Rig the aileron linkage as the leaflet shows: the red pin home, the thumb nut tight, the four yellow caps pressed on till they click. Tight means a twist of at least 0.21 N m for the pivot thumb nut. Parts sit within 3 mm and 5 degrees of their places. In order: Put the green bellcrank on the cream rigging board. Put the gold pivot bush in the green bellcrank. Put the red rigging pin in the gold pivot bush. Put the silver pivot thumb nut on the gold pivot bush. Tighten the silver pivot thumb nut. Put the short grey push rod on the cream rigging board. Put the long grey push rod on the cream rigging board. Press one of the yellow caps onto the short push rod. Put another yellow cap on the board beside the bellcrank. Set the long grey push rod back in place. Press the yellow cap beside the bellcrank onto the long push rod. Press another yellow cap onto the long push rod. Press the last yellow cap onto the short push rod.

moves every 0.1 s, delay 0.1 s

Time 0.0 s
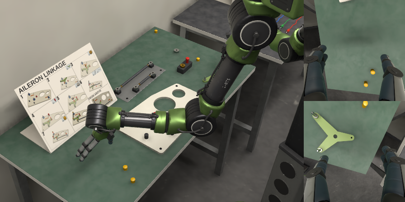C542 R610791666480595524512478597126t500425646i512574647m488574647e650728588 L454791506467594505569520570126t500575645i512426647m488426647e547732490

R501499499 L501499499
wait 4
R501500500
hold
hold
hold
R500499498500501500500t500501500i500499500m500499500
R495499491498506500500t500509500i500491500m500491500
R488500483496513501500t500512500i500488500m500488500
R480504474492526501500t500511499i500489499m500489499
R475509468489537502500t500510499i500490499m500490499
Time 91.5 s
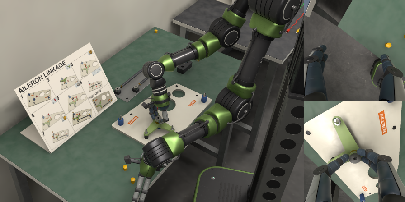C542 R514802561494599508441490580024t500479644i512515645m488525647e582723610 L496791461472594482507520598126t500575645i512426647m488426647e578732508

Rt500501500
R504500503500500500500i500497499
Ri500496498
hold
R504500502500504500500t500496502i500504502m500491500
R504500502500510500500t500501501i500501501m500495499
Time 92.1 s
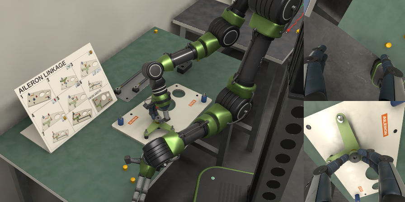C542 R515802561494600508436490576026t500478644i512517644m488525647e581722610 L496791461472594482507520598126t500575645i512426647m488426647e578732508

R504500502500516500500t500512496i500492498m500489496
R502500501500519501500t500523490i500482493m500485493
R501500501500520501500t500523489i500480492m500484493
R501499501500520501500t500523490i500478492m500484494
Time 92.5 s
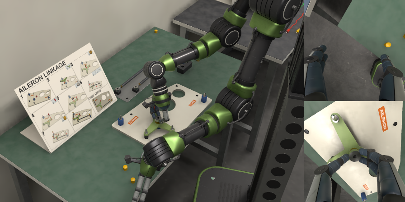C542 R515802561496599509451490586020t500481643i512519646m488517645e584724611 L497791461472594482507520598126t500575645i512426647m488426647e578732508

R501499501500520500500
R502499501500521500500
R502499502499519501500
R502499502499515501500
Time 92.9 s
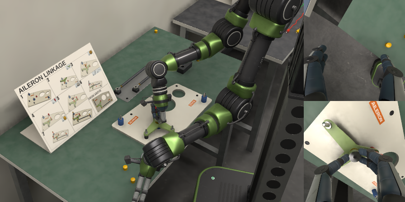C542 R515802561498599510469490594019t500481643i512518646m488518645e586725612 L496791461472594482507520598126t500575645i512426647m488426647e578732508

R502499502500511501500
R502499501500499500500
hold
hold
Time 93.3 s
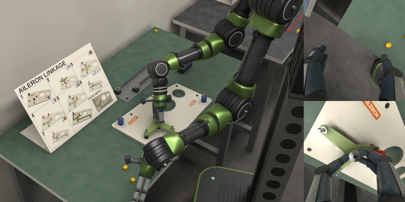C542 R515802561499599510478490597019t500481643i512518646m488517645e587726612 L496791461472594482507520598126t500575645i512426647m488426647e578732508

hold
hold
R501499501500504501500
R501499501500507500500
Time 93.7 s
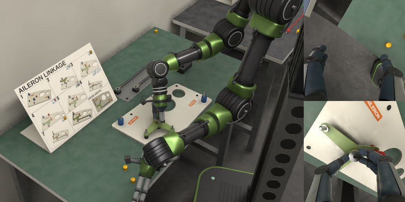C542 R515802561499599510477490597019t500481643i512518646m488517645e587726612 L496791461472594482507520598126t500575645i512426647m488426647e578732508

R501499501500508500500
R501499501500509500500
R501499501500500500500
hold
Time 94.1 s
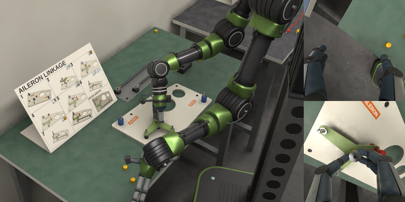C542 R515802561500599510484490598019t500481643i512518646m488517645e587726613 L496791461472594482507520598126t500575645i512426647m488426647e578732508

hold
Ri500478490m500485494
hold
Rt500521491i500479491 Lt500499500i500501500m500501500
Rt500510497i500490497m500493498 L502499507499503500500t500491500i500509500m500509500
R502498501t500499500i500500501m500501500 L502499517498507500500t500488500i500512500m500512500
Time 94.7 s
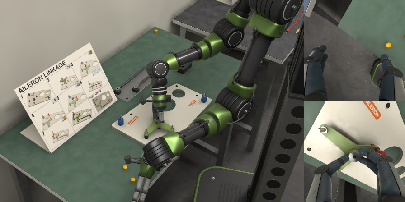C542 R515802561500599510481490598019t500481643i512518646m488517645e587726612 L496791461472594482507520598126t500574646i512427647m488427647e578732508

R502492501t500499500i500502500m500502500 L503499534495515501500t500489500i500511500m500511500
R502482502499502502500t500498500i500503500m500502500 L503499551491524503500t500489500i500511500m500511500
R504473512496503507500t500497500i500503499m500503500 L504499563488533505500t500489500i500511500m500511500
R509467529491506513500t500493500i500507499m500507500 L505499568485540506500t500489500i500511500m500511500
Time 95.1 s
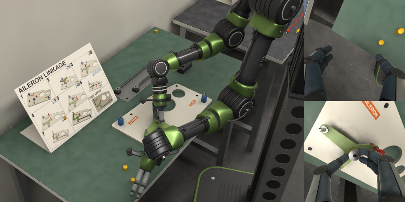C542 R515799561499600510482490598025t500478644i512521647m488520645e590727614 L496791473467593482526527593099t500559646i512443647m488443647e584734516

R514471547485509519500t500495501i500507500m500507501 L505499569484544505500t500489500i500511500m500511500
R518478560481512523500t500496501m500506501 L504499568484546503500t500489500i500511500m500511500
R520487567482514523500t500498501 L504500565484548500500t500489500i500511500m500511500
R519493570485516520500 L503500563484549498500t500489500i500512500m500512500
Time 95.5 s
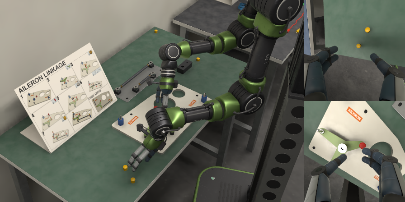C542 R518790574481598496491502600037t500472645i512527646m488526646e608734625 L497791493455588484561543567075t500547646i512455647m488455647e592735522

R518497570489518514500 L502500560483549497500t500489500i500512500m500512500
R517499570493519508500t500499500 L502500558482549497500i500507500m500507500
R517500569497521503500 L502500556481549498500t500491498i500506499m500506499
R517500569499522500500 L502500556481549499500t500496500i500504500m500504500
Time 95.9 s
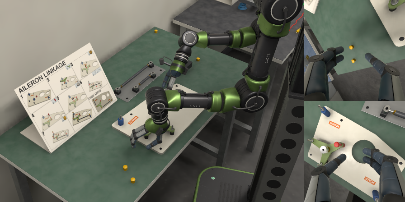C542 R525788600462591487512518598040t500471645i512528647m488528646e636734633 L498791517451587496587549505048t500533646i512468647m488468647e596735524

R517500569499523499500 L502500555481550500500t500493499i500506499m500506499
R518500570500523499500 L503500554481550501500t500485496i500513497m500513497
R518500570500523500500 L503500554481550502500t500496499i500504499m500504499
R517500569501523500500 L503499553481550503500t500505501i500497501m500497501
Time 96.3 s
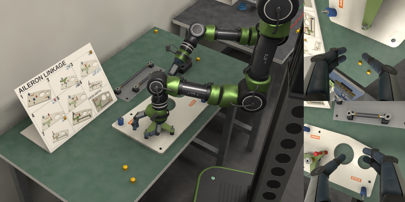C542 R530788624460592496537520591040t500471645i512528647m488528646e644733628 L498791536451587505571543445026t500521643i512478645m488478645e597735525

R517500569501522500500 L502499553481550504500
R517500569502522499500 L502500552481549505500
R517500569503522498500 L501500552482549506500
R517500569504521497500 L502500552482549507500
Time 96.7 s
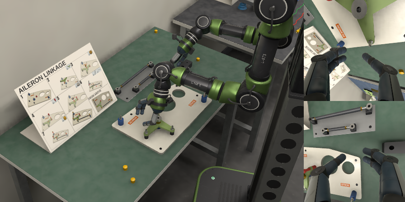C542 R535788644461592505556520580040t500471645i512528647m488528646e646732622 L498791552453587512531530410038t500528645i512473646m488473646e597735525

R517500569505520497500 L502499553482550508500
R517500569505518498500 L502499553482550510500
R517500565504516499500 L503499554482549511500
R515500559503513501500 L503500554482549511500
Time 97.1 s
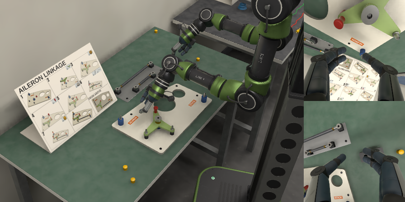C542 R541789671466592518576515564040t500471645i512528647m488528646e639733618 L498791573455587521466505406039t500528645i512473647m488473647e597735525

R512500547502509501500 L503500556483549512500
R509500533501505501500 L502500557483549512500
R506500520501503501500 L502499558484548513500
L502499560484548513500
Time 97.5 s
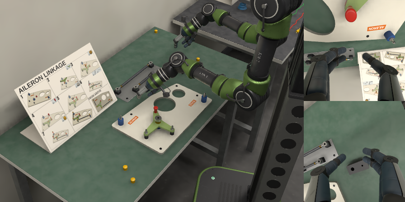C542 R545789686467592522581515556040t500471645i512528647m488528646e634734619 L499791593458587528421480442039t500528645i512473647m488473647e596735527

L502499562483547513500
R501499500 L502501564482546512500
L501503566481543511500
L501507567480541510500
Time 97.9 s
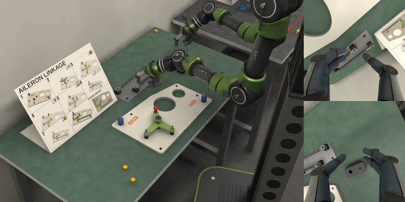C542 R545789688467591523582515555040t500471645i512528647m488528646e634734619 L500792614462587531408461498039t500528645i512473647m488473647e590734534

L501514562481536509500
L501522552484530507500
L501525535488522505500
L501522518493514503500
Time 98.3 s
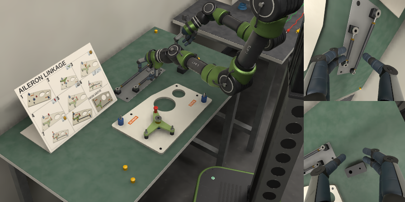C542 R545789688467592523582515555040t500471645i512528647m488528646e634734619 L500798635465590525421457544039t500528645i512473647m488473647e581731547

L501515506
L501508501500503501500
hold
L500500499
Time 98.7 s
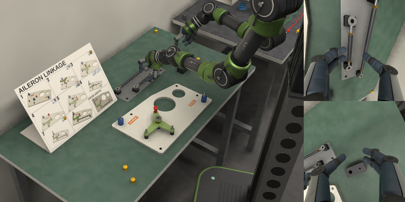C542 R545789688467591523582515555040t500471645i512528647m488528646e634734619 L500803638465590524427457553039t500528645i512473647m488473647e580730549

hold
hold
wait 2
R500499498 L501498498
R500499497
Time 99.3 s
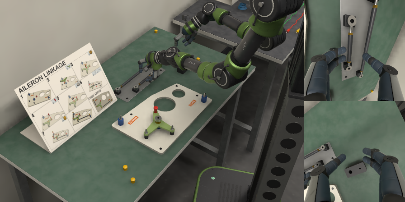C542 R545789688467592523582515555040t500471645i512528647m488528646e634734619 L500803638465590525427457553039t500528645i512473647m488473647e580730549

R500499497
L501499498
hold
hold
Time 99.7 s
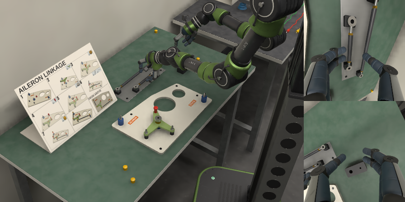C542 R545789687467592523582515555040t500471645i512528647m488528646e634734619 L500803638465590525427457553039t500528645i512473647m488473647e580730549

hold
L501507498t500496500i500505500m500505500
L501514498500500499500
L500518497t500496500i500505500m500505500
L500515498t500496500i500505500m500505500
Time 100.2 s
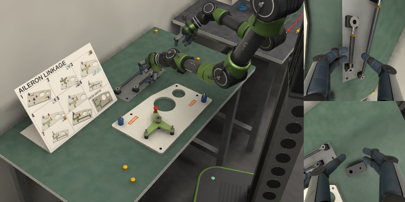C542 R545789687467591523582515555040t500471645i512528647m488528646e634734619 L500806638466591525427458553030t500525645i512477646m488477647e579730550

L500511498t500496500i500505500m500505500
L501507498t500496500i500505500m500505500
Lt500496500i500505500m500505500
Lt500496500i500505500m500505500
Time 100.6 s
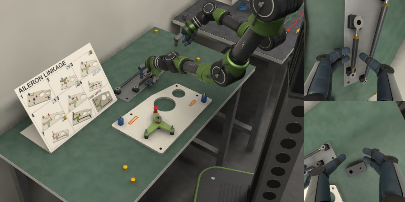C542 R545789688467592523582515555040t500471645i512528647m488528646e634734619 L500810637466591525426458553020t500520645i512483647m488483647e578729551

Lt500496500i500505500m500505500
Lt500496500i500505500m500505500
Lt500496500i500505500m500505500
Lt500496500i500505500m500505500
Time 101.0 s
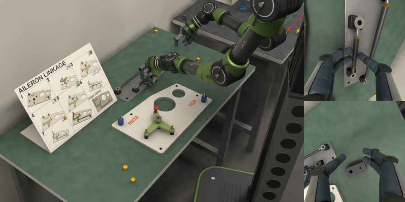C542 R545789687467592523582515555040t500471645i512528647m488528646e634734619 L500810637466591525426458553010t500516645i512488647m488488647e578729551

Lt500499499i500502499m500502499
Lt500494498i500505498m500505498
Lt500489495i500508496m500508496
Lt500487495i500509496m500509496
L501495499500499500500i500510496m500510496
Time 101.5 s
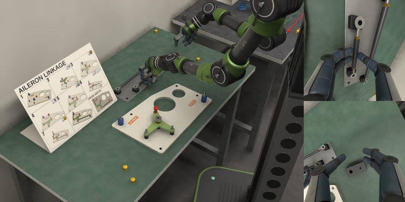C542 R545789688467592523582515555040t500471645i512528647m488528646e634734619 L500810637466591525426458553008t500514645i512489646m488489646e578729551

L500487498500498500500
L499477490501494498500
L497468476503488496500
L495467459507481493500
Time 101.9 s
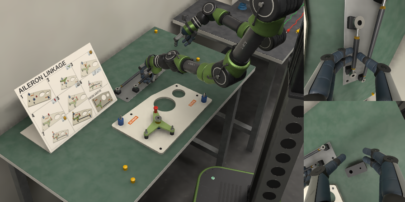C542 R545789688467592523582515555040t500471645i512528647m488528646e634734619 L499807636466591524425458551007t500514645i512489646m488489646e579730550

L494473445510474491500
L493482437513470491500
L492489435514467492500
L492494435514465493500
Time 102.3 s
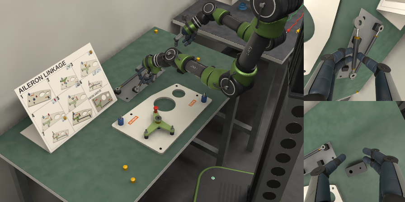C542 R545789687467591523582515555040t500471645i512528647m488528646e634734619 L497797618468591525409463519007t500514645i512489646m488489646e588734535

R500499499 L492497436512463493500
L492499437509462493500
L491499438505461493500
L491499440499461494500
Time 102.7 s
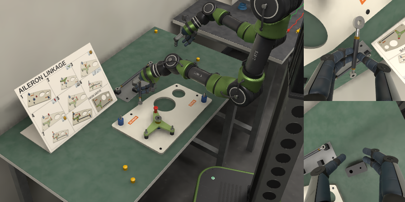C542 R545789687467592523582515555040t500471645i512528647m488528646e634734619 L494796596466591524408472475007t500514645i512489646m488489646e592735529

L491499441492461494500
L491499443485463495500
L491499444479465495500
L492499447477469496500
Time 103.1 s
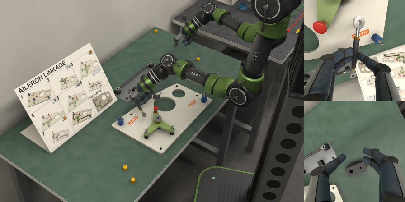C542 R545789687467591523582515555040t500471645i512528647m488528646e634734619 L492796578466594504423474442007t500514645i512489646m488489646e590735531

L492499451478473498500
L494501460483480499500
L496504472488488500500
L498504484494494500500
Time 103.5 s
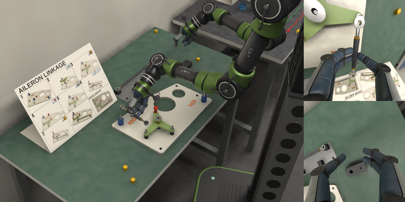C542 R544789687467592523582515555040t500471645i512528647m488528646e634734619 L489796559474592470444460427007t500514645i512489646m488489646e580733538

hold
L500500497
hold
hold
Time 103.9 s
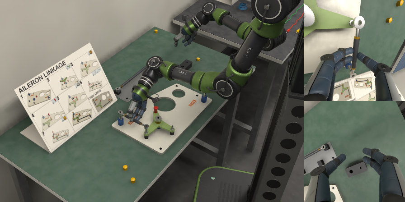C542 R545789687467591523582515555040t500471645i512528647m488528646e634734619 L489797556475591466447458427007t500514645i512489646m488489646e579732538

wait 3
L501501500502500499500
L501502499504500498500
L501503499504500498500
L501504499
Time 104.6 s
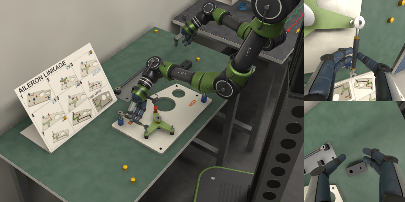C542 R545789687467591523582515555040t500471645i512528647m488528646e634734619 L489798556477592468446461425007t500514645i512489646m488489646e579732538

L500505499501500499500
L500506499
L501506499
L501507500
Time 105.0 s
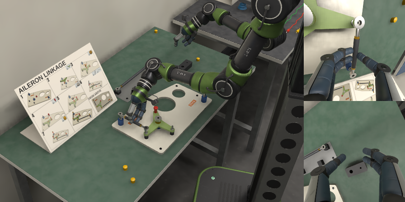C542 R545789687467592523582515555040t500471645i512528647m488528646e634734619 L488800556478592469446462425007t500514645i512489646m488489646e578732538

L501507500
L501507500
L501506499
L501507500
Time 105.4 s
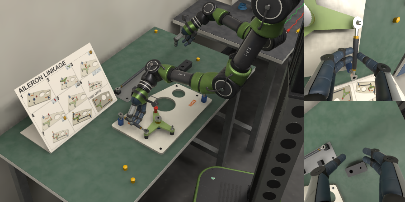C542 R545789687467591523582515555040t500471645i512528647m488528646e634734619 L489802556478592469446462425007t500514645i512489647m488490646e578732538

L500499500
hold
L500499499
hold
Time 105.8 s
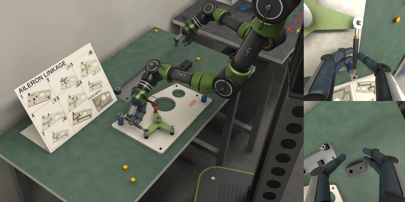C542 R545789687467592523582515555040t500471645i512528647m488528646e634734619 L489802556478592469446462425007t500514645i512490646m488490646e578732538

hold
hold
hold
L500502499
L500505500
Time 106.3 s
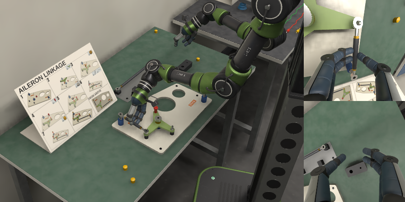C542 R545789687467591523582515555040t500471645i512528647m488528646e634734619 L489802556478592469446462425007t500514645i512490646m488490646e578732538

L501507500
L501508500
Lm500507497
L500499499
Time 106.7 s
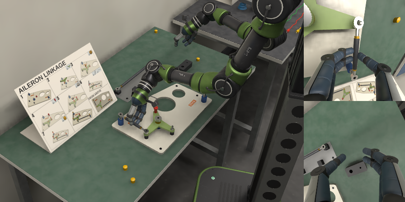C542 R545789687467591523582515555040t500471645i512528647m488528646e634734619 L489803556477592469446461425007t500515645i512491646m488491646e577732539

hold
hold
L500500499500500500500
hold
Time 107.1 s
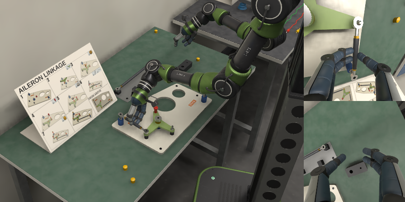C542 R544789687467592523582515555040t500471645i512528647m488528646e634734619 L489802556478592469446462425007t500515645i512490646m488490646e578732538

hold
L501497499
L501494499
L501492499501500500500
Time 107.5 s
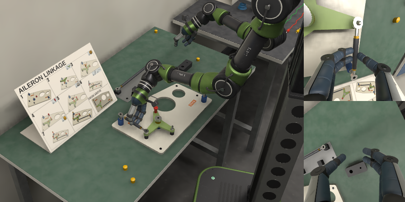C542 R545789687467591523582515555040t500471645i512528647m488528646e634734619 L489802556478592469446462425007t500514645i512490646m488490646e578732538

L502491498
L502491498
L502490498
hold
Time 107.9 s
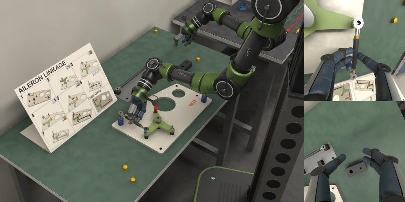C542 R545789687467591523582515555040t500471645i512528647m488528646e634734619 L489799555478593470446462425007t500514645i512490646m488490646e579733537

hold
L501499499
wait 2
L501500500499500498500
L500501501497499494500
